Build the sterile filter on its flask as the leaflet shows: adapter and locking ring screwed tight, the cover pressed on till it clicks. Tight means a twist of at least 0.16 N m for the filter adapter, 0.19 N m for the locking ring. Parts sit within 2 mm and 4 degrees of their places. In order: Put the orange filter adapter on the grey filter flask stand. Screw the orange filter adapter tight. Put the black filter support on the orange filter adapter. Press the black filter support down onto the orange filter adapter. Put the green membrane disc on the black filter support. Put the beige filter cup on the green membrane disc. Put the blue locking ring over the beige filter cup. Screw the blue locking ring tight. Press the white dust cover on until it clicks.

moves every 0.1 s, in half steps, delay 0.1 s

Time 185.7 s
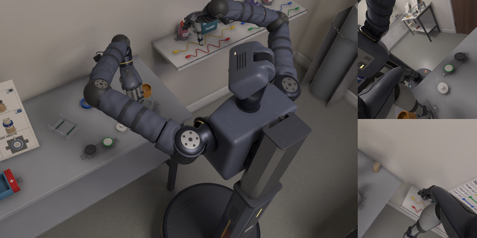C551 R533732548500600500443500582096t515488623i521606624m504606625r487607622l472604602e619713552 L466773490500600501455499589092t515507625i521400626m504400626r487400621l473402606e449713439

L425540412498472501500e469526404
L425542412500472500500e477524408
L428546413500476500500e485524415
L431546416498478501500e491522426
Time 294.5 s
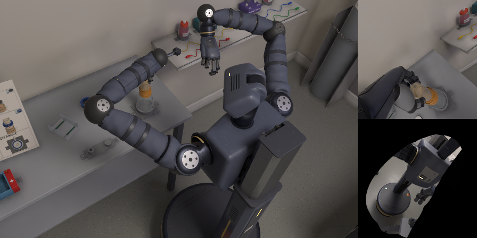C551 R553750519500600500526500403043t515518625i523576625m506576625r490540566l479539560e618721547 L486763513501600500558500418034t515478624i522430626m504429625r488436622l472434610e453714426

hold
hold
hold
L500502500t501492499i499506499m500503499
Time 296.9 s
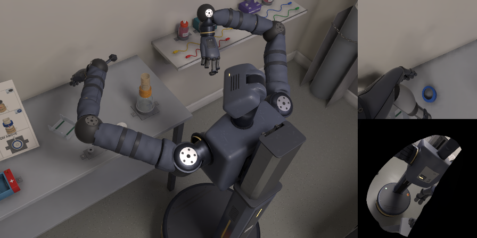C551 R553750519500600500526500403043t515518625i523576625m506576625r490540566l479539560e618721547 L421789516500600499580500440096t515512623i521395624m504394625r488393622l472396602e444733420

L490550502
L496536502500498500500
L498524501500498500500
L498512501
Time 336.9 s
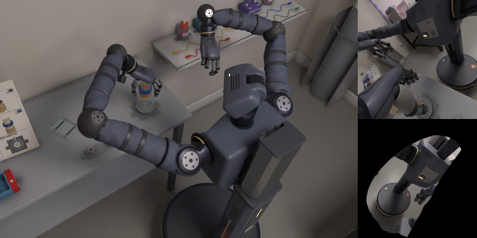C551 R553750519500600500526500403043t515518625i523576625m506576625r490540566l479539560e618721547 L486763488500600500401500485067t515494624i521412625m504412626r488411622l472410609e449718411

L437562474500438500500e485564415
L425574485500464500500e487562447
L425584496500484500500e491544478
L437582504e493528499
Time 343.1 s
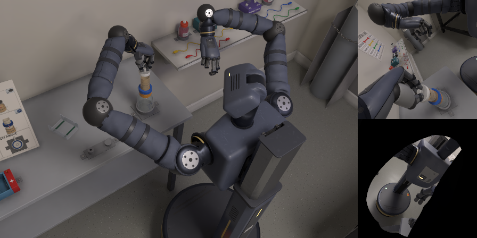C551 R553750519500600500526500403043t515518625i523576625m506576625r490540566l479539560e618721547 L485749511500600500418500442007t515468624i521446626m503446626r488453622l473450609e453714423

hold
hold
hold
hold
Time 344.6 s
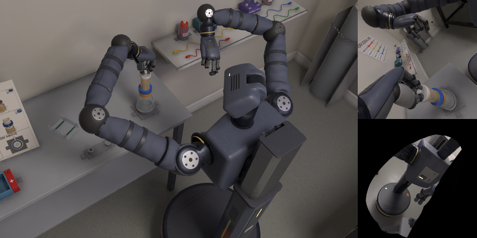C551 R553750519500600500526500403043t515518625i523576625m506576625r490540566l479539560e618721547 L486753511496599512418504442007t515468624i521446626m503446626r488453622l473450609e450716418

L500502500
hold
Lt501485496
hold
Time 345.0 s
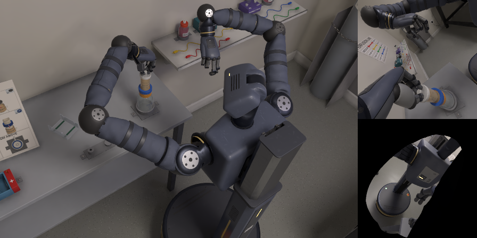C551 R553750519500600500526500403043t515518625i523576625m506576625r490540566l479539560e618721547 L486753512496599512418504442007t515468624i521446626m503446626r488453622l473450609e450717418

hold
hold
L500504500
L500508500
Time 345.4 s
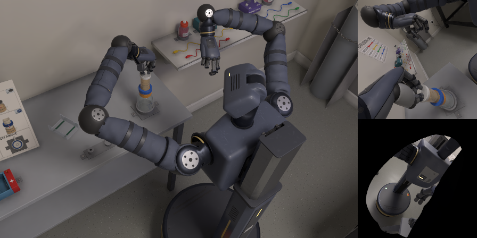C551 R553750519500600500526500403043t515518625i523576625m506576625r490540566l479539560e618721547 L486753512496599512418504442007t515468625i521446626m503446626r488453622l473450609e450717418

L500508500
L500508500
L500512500t502485494m501508496
Lt502483494i499510496m501509496
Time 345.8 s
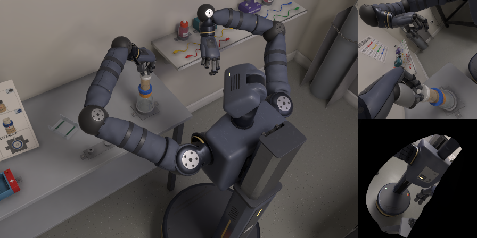C551 R553750519500600500526500403043t515518625i523576625m506576625r490540566l479539560e618721547 L486754512496599513418504442007t515467624i521446626m503445626r488453622l473450609e450717418

L500510500t503481493i499511495m501510495
L500510500t503480493m501511495
hold
Lm502511494
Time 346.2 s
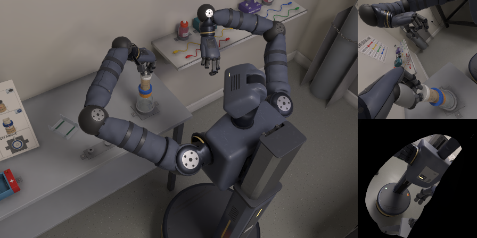C551 R553750519500600500526500403043t515518625i523576625m506576625r490540566l479539560e618721547 L486754512495599513418504442006t514466624i522446625m503445627r488453622l473450609e450717418

hold
L500506500i498512496m502513494l500501500
L500502500
L498502501e504494498
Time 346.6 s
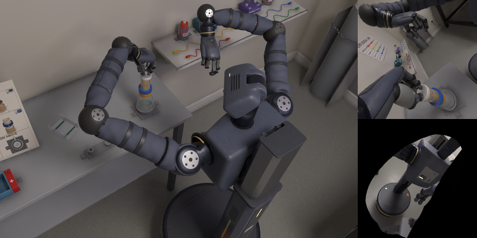C551 R553750519500600500526500403043t515518625i523576625m506576625r490540566l479539560e618721547 L486754512495599512418503442006t514466624i522446625m504445627r488453622l473451609e450717418

L498500501i498512495e504494498
L498496501t501486496i499509496m501511494
Lm501510495
L499502503
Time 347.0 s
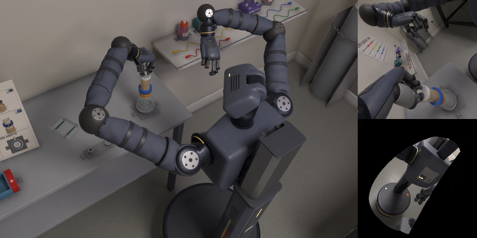C551 R553750519500600500526500403043t515518625i523576625m506576625r490540566l479539560e618721547 L486754512496599512418504442006t517467624i521446626m504447626r488453622l473451609e450717418

Lm500509496
L500502500
L500502500
L500504500
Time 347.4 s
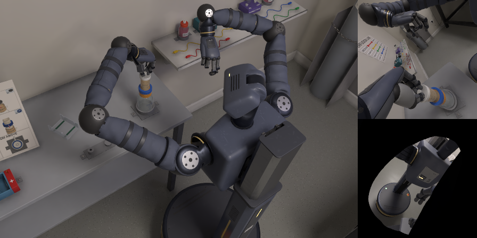C551 R553750519500600500526500403043t515518625i523576625m506576625r490540566l479539560e618721547 L486755512496599512418504442006t518468624i522446625m504447627r488453622l473451609e450717418

hold
Lt498485495
hold
hold
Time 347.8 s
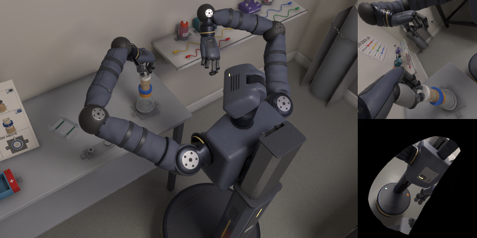C551 R553750519500600500526500403043t515518625i523576625m506576625r490540566l479539560e618721547 L486755512496599512418504442006t517467624i522446625m504447627r488453622l473451609e450717418

L501500497
hold
L501502497
hold
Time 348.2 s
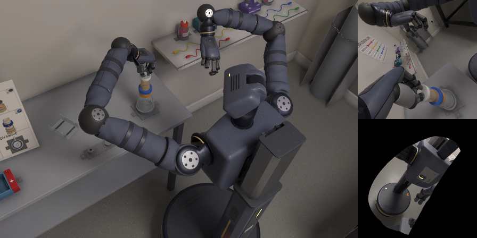C551 R553750519500600500526500403043t515518625i523576625m506576625r490540566l479539560e618721547 L486755512496599512418504442006t517467624i522446625m504447627r488453622l473451609e450717418

L502506499t497485495i498508497m501509495
L502512499
L500516500t497484495m501510494
L500520500t498482494i499510496
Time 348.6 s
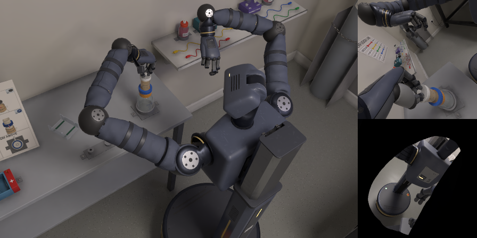C551 R553749519500600500526500403043t515518625i523576625m506576625r490540566l479539560e618721547 L486756512496599513418504442006t516467624i521446625m503447627r488453622l473451609e450717418

L498522501t498480493i500511496m501511494
L498524501t499479493
L498526501t501478492i499512495m502508496
hold
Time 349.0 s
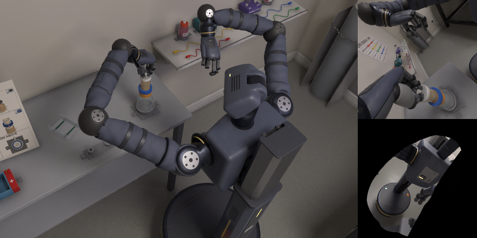C551 R553749519500600500526500403043t515518625i523576625m506576625r490540566l479539560e618721547 L486756511495599513419504442005t516467624i522447625m502447626r488453622l473451609e450718417

L499520503
L497514503
L498508501
L498502501
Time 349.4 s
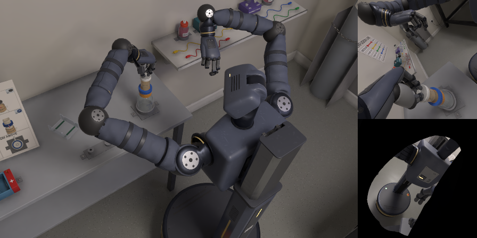C551 R553750519500600500526500403043t515518625i523576625m506576625r490540566l479539560e618721547 L486756512495599513418504442006t516467624i520447625m504446627r488453622l473451609e450718418

L498498501
L500496500
L500494500t500485496i500509497m501508497
hold
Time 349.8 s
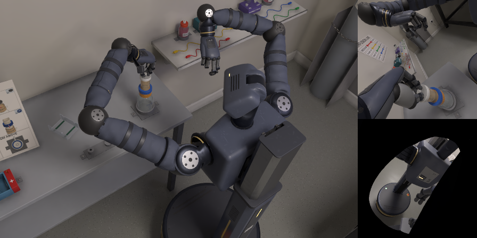C551 R553750519500600500526500403043t515518625i523576625m506576625r490540566l479539560e618721547 L486756512496599512418503442006t516467624i521446625m504445627r488453622l473451609e450718418

Lt500483495i499510496m501509496
Lt500481493i499512495m501510495
Lt500479492i498513495
Lm500511494
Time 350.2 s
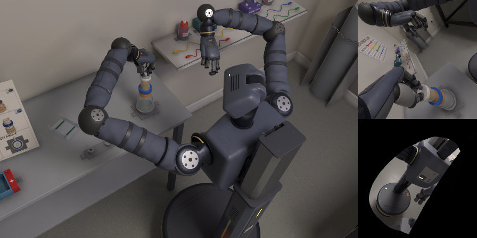C551 R553750519500600500526500403043t515518625i523576625m506576625r490540566l479539560e618721547 L486756512496599512418504442006t517466624i522446626m504445628r488453622l473451609e450718418

hold
L502496499i499513494m501511494
L502494499
hold
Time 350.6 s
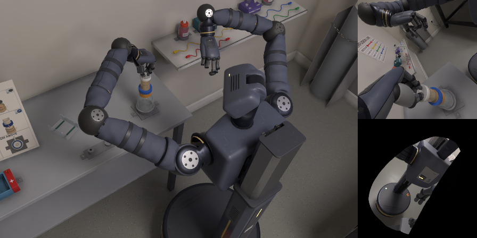C551 R553750519500600500526500403043t515518625i523576625m506576625r490540566l479539560e618721547 L486756512496599512418504442005t516466624i521446626m503445627r488453622l473451609e450718418

hold
L502494499
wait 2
L502496499t500489497i499506498m500506498
L502498499t499500500i500501500m500501500
Lt500502500i500498500m500498500r500498500l500498500
Lt500503500i500498500m501497500r500497500l500497500
L500496500t500503499i500496499m501496499r500495500l500495500
L500492500t500506499i500491499m500489499r501493499l500490500
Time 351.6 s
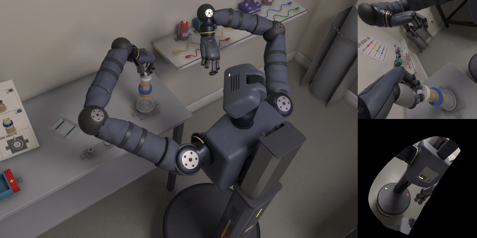C551 R553750519500600500526500403043t515518625i523576625m506576625r490540566l479539560e618721547 L486755512496599513418504442011t516469625i521444626m504443628r488451622l473450609e450718418

L499484498497500499500t499513500i500484500m500488498r500474501l500480500e506486504
L501476497493500499500t499520500i500478500m500479498r500472501l499476501
L505466491490500497500t499518500i500480500l499480501
L508460482490500497500t500510500i500487500m500486499r500489499l500483499
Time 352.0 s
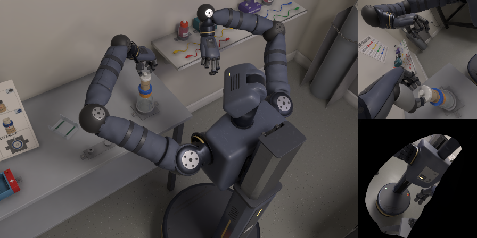C551 R553749519500600500526500403043t515518625i523576625m506576625r490540566l479539560e618721547 L486752511496599510418503442037t515481624i521429626m504430626r488429623l472431610e451715419

L510456468490500496500t500503500m500493500r500493499l501489499
L514456455490500496500r500495499
L520460442492500497500e505484465
L523466434495500498500e505484455
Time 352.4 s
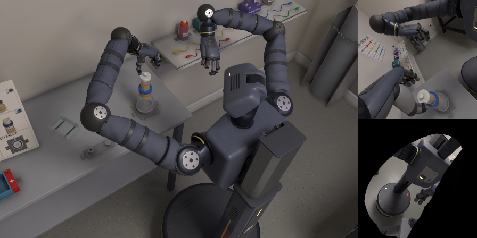C551 R553750519500600500526500403043t515518625i523576625m506576625r490540566l479539560e618721547 L489743505499600503418501442060t515491624i521416626m504416625r488416622l472413609e452713417

L523476439
L518484449
L511490463
L507494475
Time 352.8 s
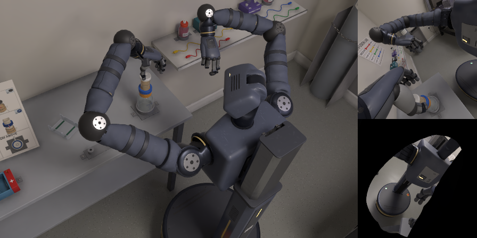C551 R553749519500600500526500403043t515518625i523576625m506576625r490540566l479539560e618721547 L493737492500600501418500442060t515491624i521416626m504416625r488415622l473413609e452711407

L505498487
L504498494
hold
L500500500
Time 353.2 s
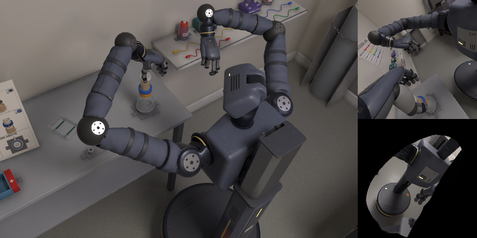C551 R553750519500600500526500403043t515518625i523576625m506576625r490540566l479539560e618721547 L495736488500600501418500442060t515491624i521416626m504416625r488415622l473413609e452712404

hold
hold
hold
hold
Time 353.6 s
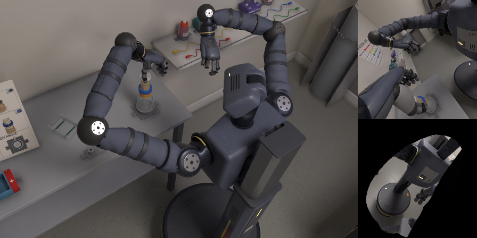C551 R553750519500600500526500403043t515518625i523576625m506576625r490540566l479539560e618721547 L494736488500600500418500442060t515491624i521416626m504416625r488415622l473413609e452712404

hold
hold
hold
hold
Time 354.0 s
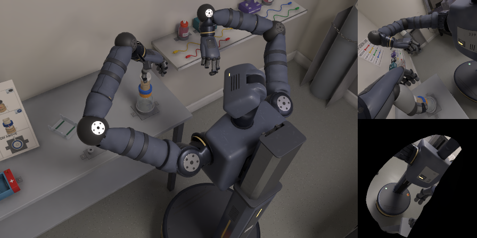C551 R553750519500600500526500403043t515518625i523576625m506576625r490540566l479539560e618721547 L494736488500600500418500442060t515491624i521416626m504416625r488415622l473413609e452712404

done
